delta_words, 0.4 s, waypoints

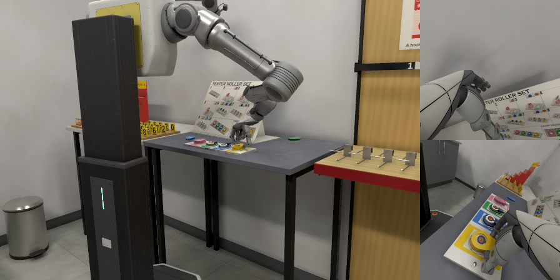R 128 324 1479, -9 99 -10, -73 0 68, 18, tips 16 26 122, 18 73 123, 7 48 68, -11 47 60. L 76 -152 1846, 0 100 0, -51 0 -86, 104, tips 9 10 133, 25 -112 135, 7 -113 135, -11 -113 131. Base. Camera 1196, -1 19 98, 100 3 0

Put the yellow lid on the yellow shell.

R left 1 up 2 near 1 tipaway 0 open 3t500498500i500502500m500500500r500500500 L right 0 tipaway 0 B500500500
